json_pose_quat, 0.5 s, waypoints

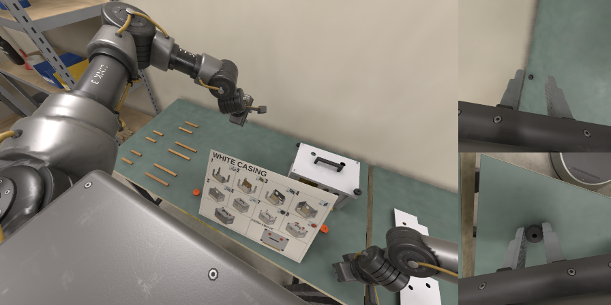R 343 -272 15, 0 -1 -100, -52 85 -1, 24. L 662 258 257, 67 0 -75, -75 0 -67, 31. Base. Camera 116 37 734, 54 31 -78, 49 -87 0
{"right": {"position": [0.343, -0.272, 0.015], "rotation": [0.000, -0.271, 0.962, -0.004], "gripper": 0.024}, "left": {"position": [0.662, 0.258, 0.257], "rotation": [0.254, -0.660, 0.661, -0.251], "gripper": 0.031}, "base": [0.000, 0.000, 0.000]}

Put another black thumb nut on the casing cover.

{"right": {"position": [0.357, -0.265, 0.071], "rotation": [0.029, -0.315, 0.949, -0.001], "gripper": 0.000}}
